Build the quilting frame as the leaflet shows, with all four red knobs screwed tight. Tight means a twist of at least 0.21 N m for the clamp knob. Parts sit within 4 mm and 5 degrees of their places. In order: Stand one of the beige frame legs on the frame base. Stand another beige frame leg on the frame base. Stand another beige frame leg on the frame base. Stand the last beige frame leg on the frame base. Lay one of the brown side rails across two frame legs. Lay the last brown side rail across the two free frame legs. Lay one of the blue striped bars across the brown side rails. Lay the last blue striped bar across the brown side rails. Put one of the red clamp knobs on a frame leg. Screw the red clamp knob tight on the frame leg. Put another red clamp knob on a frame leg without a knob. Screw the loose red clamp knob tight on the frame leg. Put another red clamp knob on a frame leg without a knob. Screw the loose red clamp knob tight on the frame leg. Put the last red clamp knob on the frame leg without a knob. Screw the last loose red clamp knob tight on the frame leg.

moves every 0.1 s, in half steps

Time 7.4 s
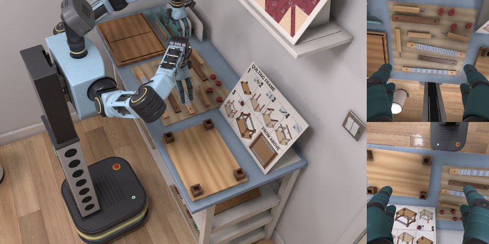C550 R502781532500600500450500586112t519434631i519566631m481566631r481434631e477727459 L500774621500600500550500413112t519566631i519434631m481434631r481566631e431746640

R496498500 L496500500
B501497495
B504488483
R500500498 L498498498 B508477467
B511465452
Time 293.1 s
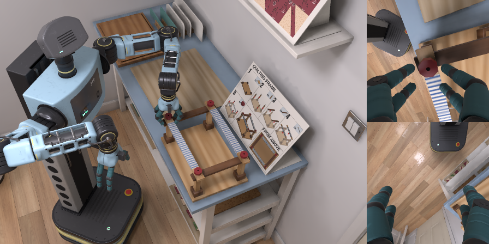C550 R447781433500600500537500593112t519434631i519566631m481566631r481434631e375726408 L492812519500600500597500522041t519529631i519471631m481471631r481529631e490767594

L521500512500350498500e497498510
L516498518500350500500e496492514
L514498520500350500500
L510498523500350500500
L505498525500350500500
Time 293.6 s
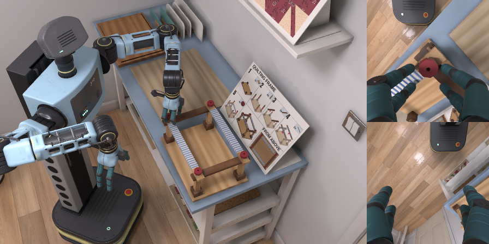C550 R447781433500600500537500593112t519434631i519566631m481566631r481434631e375726408 L496812522500600500524500597041t519529631i519471631m481471631r481529631e489766597

L499500526500350500500
L493500523500350498500e491498523
L489500523500350500500e492494521
L484498520500350500500e492492519
L480500518500350500500e492496517
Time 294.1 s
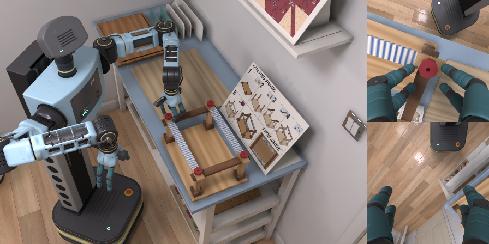C550 R447781433500600500537500593112t519434631i519566631m481566631r481434631e375726408 L495812526500600500433500574041t519529631i519471631m481471631r481529631e487766602

L476498514500350500500e495498511
L477500508500350500500e495500508
L475498503500350500500e500500502
L474500497500350500500e500498496
L475498493500350500500e505498492
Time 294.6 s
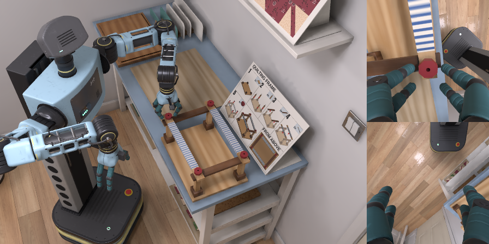C550 R447781433500600500537500593112t519434631i519566631m481566631r481434631e375725408 L490812528500600500407500464041t519529631i519471631m481471631r481529631e486766604

L477500487500350500500e505498487
L481498486500362500500e508498485
L489500489500404500500e505498489
L494500495500450500500
L496500500
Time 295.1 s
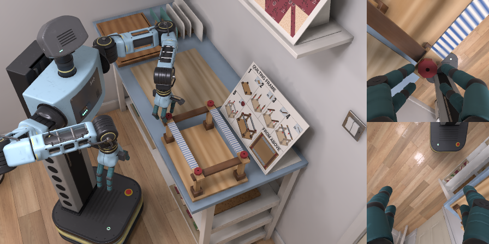C550 R447781433500600500537500593112t519434631i519566631m481566631r481434631e375725408 L487813525500600500457500410041t519529631i519471631m481471631r481529631e487765601

hold
hold
L498498502500502498500t500498500m500501500r500499500
L500500502500512498500t500495500i500510500m500505500r500495500
L500502504500520500500t500494500
L500502504498518500500t500494500i500504500m500505500r500495500
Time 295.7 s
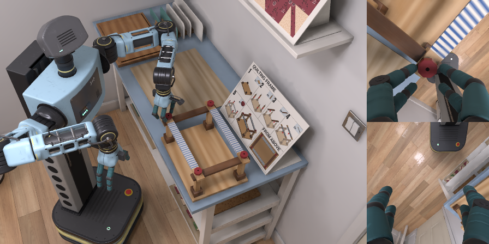C550 R447781433500600500537500593112t519434631i519566631m481566631r481434631e375725408 L487813526500600500453501412032t519525631i519477631m481474631r481526631e487765601

L500502504498518500500t500494500i500501500m500505500r500495500
L503500506500552500500i500499500m500505500r500495500
L509500511500594500500t500499500i500501500m500501500r500499500
L517500514500628500500t500490496i500517495m500515495r500485495
L519500514500642500500t500481491i500531486m500527487r500473487e497500510
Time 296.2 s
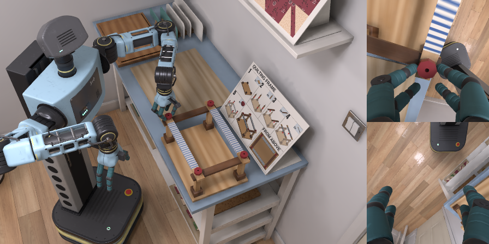C550 R447781433500600500537500593112t519434631i519566631m481566631r481434631e375725408 L488813527500600500418500443027t519520631i519477631m481481631r481519630e486766603

L521500508500648500500t500480491i500533485m500528487r500473487e498498504
L522498502500648498500t500481493i500529488m500516493r500485493e500496500
L522498498500648500500t500485495i500524491m500506498r500494498
L521498492500648500500t500487496i500521493m500502500r500498500
L517498488500648500500t499489497i500517495m500499501r500500501
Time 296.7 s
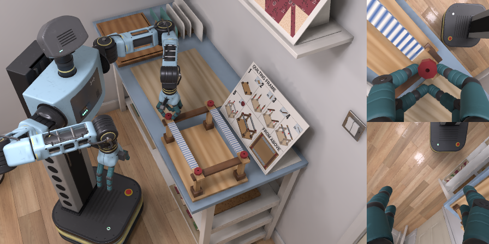C550 R447781433500600500537500593112t519434631i519566631m481566631r481434631e375725408 L493813528500600500410500544024t519520631i519479631m481494626r481506626e486766603

L514498483500648498500t499491498i500514496m500496502r500503502
L510498481500648498500t500493498i500511497m500494502r500506502e510496481
L506498479500648500500t500494498i500508497m500493502r500507502
L502498478500648500500t500495499i500507498m500493502r500507502
L496500477500648500500t500496499i500506499m500494502r500506502
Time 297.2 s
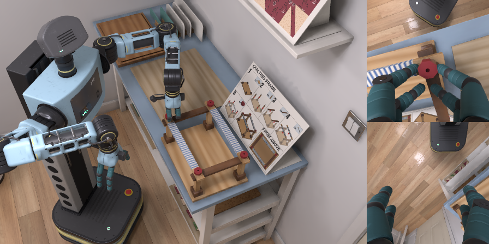C550 R447781433500600500537500593112t519434631i519566631m481566631r481434631e375725408 L496813524500600500497500600026t519521631i519478631m481487629r481513629e488766599

L490500479500648500500t500494498i500509497m500499500r500501500
L486498480500648500500t500492498i500512497m500503499r500497499e508498481
L482498484500648500500t500491497i500513496m500505498r500495498
L479498488500648498500t500489497i500515495m500506498r500494498
L477498491500648498500t500490497i500514495
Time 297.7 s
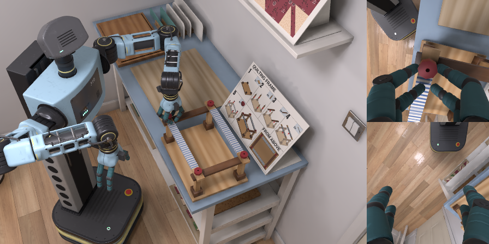C550 R447781433500600500537500593112t519434631i519566631m481566631r481434631e375726408 L494813519500600500587500550025t519520631i519479631m481489628r481511628e490767595

L474498495500648500500t500491498i500513496m500501500r500499500
L474498501500648500500t500492498i500511497m500498501r500502501e500502498
L475500507500648500500t500494498i500509497m500496501r500504501e498498502
L477500512500648500500t500495499i500507498m500495502r500506502e497496510
L480500516500648500500i500506498m500494502r500506502
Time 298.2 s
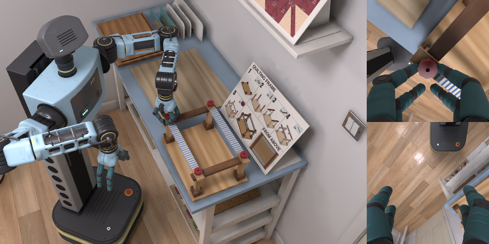C550 R447781433500600500537500593112t519434631i519566631m481566631r481434631e375725408 L489813519500600500585499447026t519520631i519478631m481488629r481513628e490767596

L484498520500648500500i500507498m500496501r500504501
L488498521500640500500t500496499i500506498m500499500r500501500
L492498517502600500500t500499500i500502500m500502500r500498500
L495500510500554500500t500501500i500499500m500501499r500499499
Lt500503500i500497500m500498500r500502500
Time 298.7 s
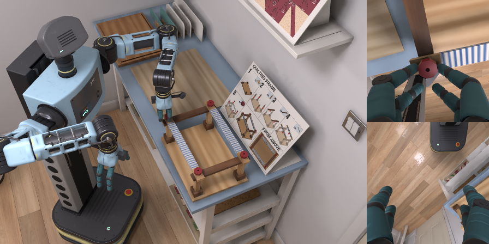C550 R447781433500600500537500593112t519434631i519566631m481566631r481434631e375726408 L487813523500600500515500401028t519521632i519477632m481485630r481515629e488768598

L498500502500504500500t500505500i500495500m500495500r500505500
Lt500509499i500491499m500488501r500511501
Lt500506499i500495499m500489501r500511501
Lm500491501r500509501
hold
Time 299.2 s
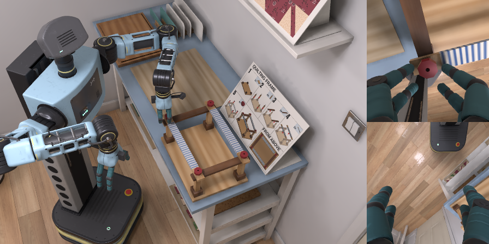C550 R447781433500600500537500593112t519434631i519566631m481566631r481434631e375726408 L487813523500600500513500401043t519529631i519470631m481475630r481525630e488768599

Lm500497501r500503501
L498498500500492500500i500501501
L501498494500452500500
L504498486500406500500e506492485
L508500483500370500500
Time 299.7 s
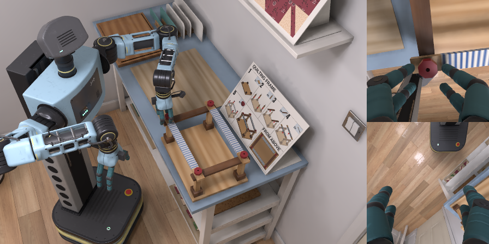C550 R447781433500600500537500593112t519434631i519566631m481566631r481434631e375726408 L487813522500600500535500406042t519530631i519471631m481471631r481529631e489768598

L512500483500356500500
L518500486498352500500
L519498490498350498500e505496490
L521498496500350498500e503492494
L522498500500350500500
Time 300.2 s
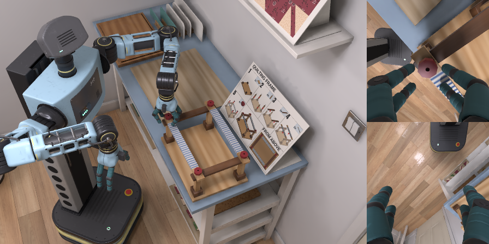C550 R447781433500600500537500593112t519434631i519566631m481566631r481434631e375726408 L491813519501600500599499486042t519530631i519471631m481471631r481529631e490767595

L521498506500352500500
L521500510500352500500
L516500516500352500500
L514498520498352500500e494496515
L510498521498352500500e494492519
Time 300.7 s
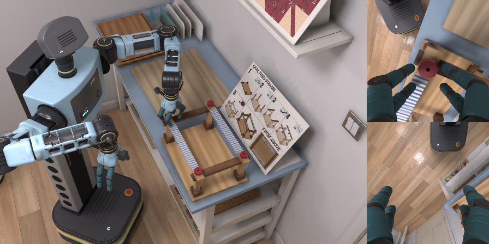C550 R447781433500600500537500593112t519434631i519566631m481566631r481434631e375726408 L495813521500600500559500581042t519530631i519471631m481471631r481529631e489767596

L506498523500352500500
L499500524500350500500
L495500526500350500500
L491500525500352500500
L485500523500352500500
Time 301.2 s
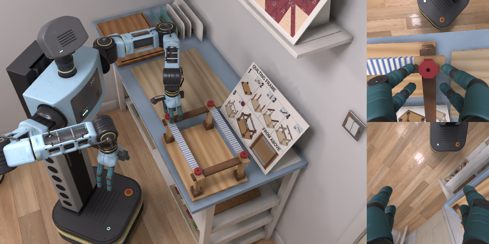C550 R447781433500600500537500593112t519434631i519566631m481566631r481434631e375726408 L495813525500600500456500590042t519530631i519471631m481471631r481529631e487766601

L482498518500352500500e494494517
L478498514500352500500
L477498508498352500500
L475500503498350500500
L474500499500350500500
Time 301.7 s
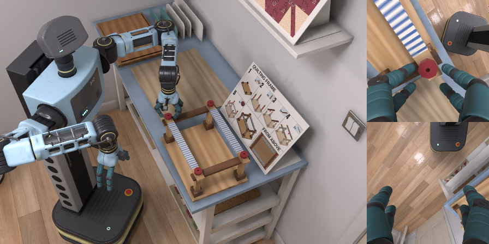C550 R447781433500600500537500593112t519434631i519566631m481566631r481434631e375725408 L492813528500600500401500514042t519530631i519471631m481471631r481529631e486766604

L474500495500350500500e505496492
L477500489500352500500e503490488
L481498486500360500500
L487498489498400500500
L492498495498446500500
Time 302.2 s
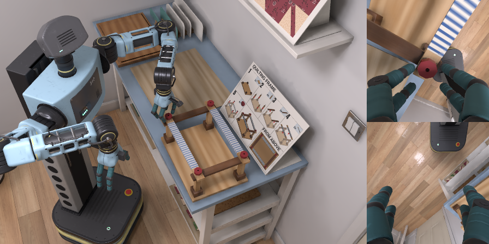C550 R447781433500600500537500593112t519434631i519566631m481566631r481434631e375725408 L487813526500600500445500416042t519530631i519471631m481471631r481529631e487765602

hold
L498500502500496500500
hold
hold
L498500500500492500500t500489501i500506500m500505500r500495500
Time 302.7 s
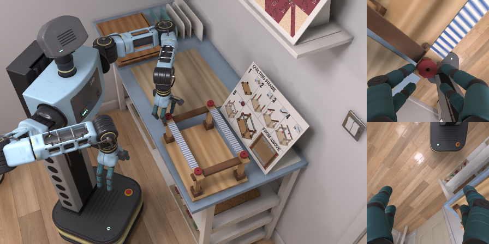C550 R447781433500600500537500593112t519434631i519566631m481566631r481434631e375725408 L487813526500600500452500412042t519530631i519471631m481471631r481529631e487765602

L498500500500486500500
L498500500500486500500t500495500i500506500m500505500r500495500
L498500502500500500500t499497500i500506500m500505500r500495500
L503500506500546500500t499499499m500505500r500495500
L509500513500594500500t500498499i500503499m500502499r500499499
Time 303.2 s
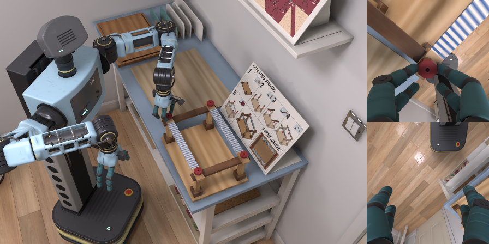C550 R447781433500600500537500593112t519434631i519566631m481566631r481434631e375725408 L487813526500600500452500412027t518521632i519478632m481478631r481522631e487765602

L514500516500632500500t500490497i500514495m500512496r500488496
L516500516500646500500t500483494i500525489m500522491r500478491
L521500510500650500500t500480492i500529486m500525488r500475489e497500508
L521498506500650500500t500483493i500527488m500516493r500485493e500496502
L522498500500650500500t500485495i500523492m500504499r500496499e502496496
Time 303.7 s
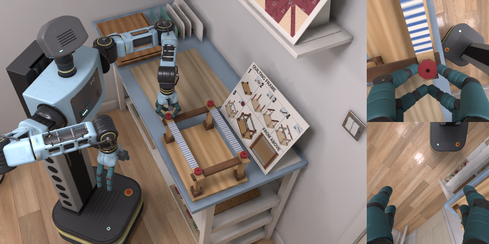C550 R447781433500600500537500593112t519434631i519566631m481566631r481434631e375725408 L491813528500600500400500494024t519519631i519479631m481495625r481506625e486766604

L523498494500652500500t500488497i500518494m500500501r500500501e505500490
L519498490500652500500t500490498i500515496m500497502r500503502e508500485
L518498486500652500500t500492498i500512496m500495502r500506502
L512500481500650500500t500494498i500509497m500493502r500507502
L508500479500650500500t500495499i500508498m500492503r500508503
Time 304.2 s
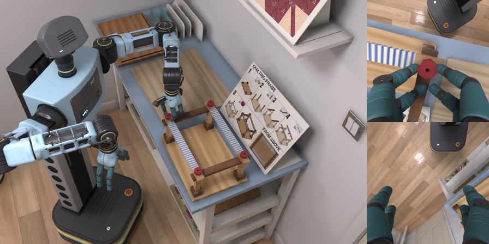C550 R447781433500600500537500593112t519434631i519566631m481566631r481434631e375726408 L495813526500600500450499586025t519520631i519479631m481490628r481511628e487766601

L503500476498650500500t500496499i500506498m500493502r500507502
L498498478498652500500e511496477
L492498477498652500500i500505499m500497501r500503501
L486498478500652498500t500494498i500508498m500501500r500499500
L482500482500650498500t500492498i500512497m500505499r500495499
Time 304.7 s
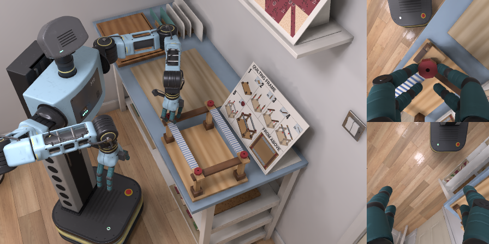C550 R447781433500600500537500593112t519434631i519566631m481566631r481434631e375726408 L495813521500600500554500584026t519521632i519478631m481483630r481518630e489766597

L479500486500650500500t500491497i500512496r500494498
L477500491500650500500r500496499e503500490
L474498495500650500500t500493498i500509497m500500499r500500499e502496496
L474498501500650500500t500494499i500507498m500497501r500503501
L473498505500650500500t499495499i500506498m500495501r500505501
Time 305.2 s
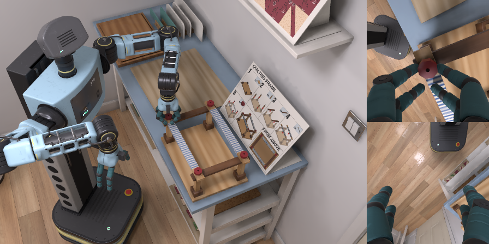C550 R447781433500600500537500593112t519434631i519566631m481566631r481434631e375726408 L491813519500600500600500490025t519520631i519479631m481487629r481514629e490767595

L475498511500652500500m500496501
L478498516500652502500
L482498520500650502500t500494498i500508498m500501500r500500501e494498519
L486500521500642500500t500495499i500507499r500498500
L490500517500602500500t500498500i500502500m500501500r500499500
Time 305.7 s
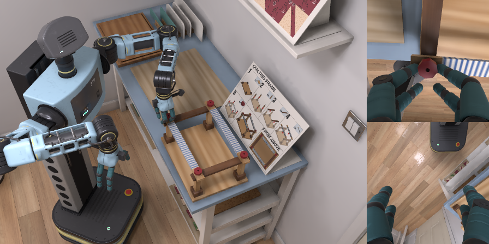C550 R447781433500600500537500593112t519434631i519566631m481566631r481434631e375726408 L487813522500600500537500407026t519520632i519478631m481484630r481517630e489767598

Lt500501500i500499500m500498500r500501500
Lt500504500i500497500m500496500r500504500
L498500502500504500500t500505499i500495499m500493500r500506500
Lt500509500i500492500m500490501r500510501
Lt500506500i500495500m500491501r500509501
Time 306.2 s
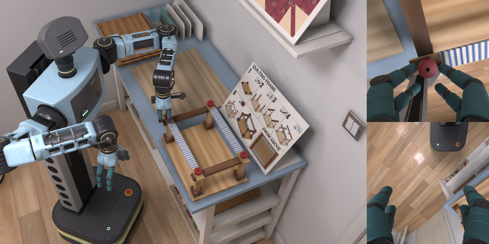C550 R447781433500600500537500593112t519434631i519566631m481566631r481434631e375726408 L486813523500600500514500401036t519526631i519474631m481479630r481521630e488767599

Lt500503500i500497500m500493501r500507501
hold
hold
L500498500500492500500m500498500
L501498494500452500500r500501500
